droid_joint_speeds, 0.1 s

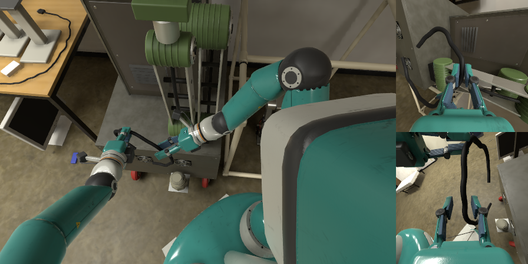R joints 4 30 136 105 41 40, 454 -29 870, 39 81 -44, 66 -58 -48, 40. L joints -11 25 127 153 23 81, 551 32 922, 68 -52 -51, 37 -36 86, 11. Torso joints 455. Camera 150 36 1573, 36 -26 -90, -62 -78 -2

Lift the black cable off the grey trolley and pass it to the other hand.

[0.00, 0.05, -0.09, -0.11, 0.00, 0.14, 0.59, 0.00, 0.01, -0.01, 0.01, -0.01, 0.00, 1.00, 0.000]
